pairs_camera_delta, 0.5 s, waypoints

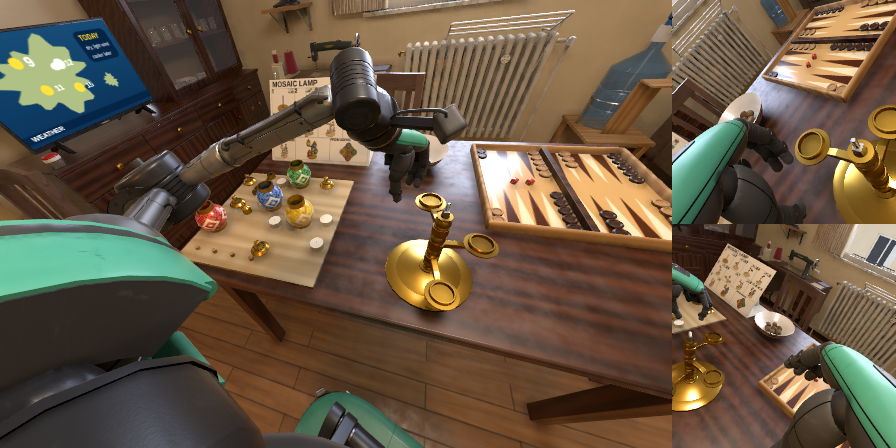R 446 -40 152, -26 57 78, -14 -82 55, 96, tips 15 -12 123, 21 106 124, 4 106 125, -13 107 122, -28 104 102. L 131 -68 421, 15 68 72, -68 60 -42, 40, tips 15 -19 125, 23 -74 126, 6 -74 126, -10 -40 66, -21 -39 59. Base. Head 35 37. Camera 477, -11 -69 -72

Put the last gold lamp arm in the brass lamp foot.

R: position x=+0 y=+0 z=+0 thumb thumb_x=+0 thumb_y=+0 thumb_z=+0 | L: position x=-134 y=-70 z=+118 rotation rx=-3.0 ry=-17.1 rz=-16.3 grip=+1 thumb thumb_x=+0 thumb_y=+0 thumb_z=+0 index index_x=+0 index_y=+0 index_z=+0 middle middle_x=+0 middle_y=+1 middle_z=+0 ring ring_x=+0 ring_y=+0 ring_z=+0 little little_x=+0 little_y=+0 little_z=+0 | base forward=+0 left=+0 turn_left=+0.0
